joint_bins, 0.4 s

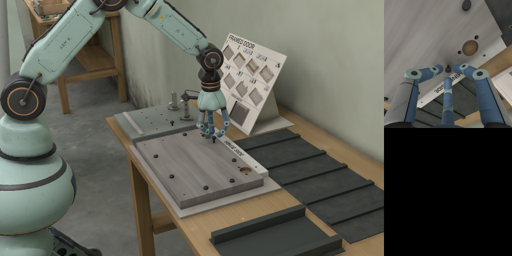R joints 10 31 95 2 45 -26, 507 -91 57, 1 0 -100, 97 25 1, 23, tips 0 -19 146, 17 9 147, -17 10 146. Torso joints 255. Base. Camera -71 -1340 699, 34 84 -41, 92 -40 -5

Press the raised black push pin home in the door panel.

127 128 127 126 130 130 39 128 128 128 127 128 128 128 128 128 128 128 128 128
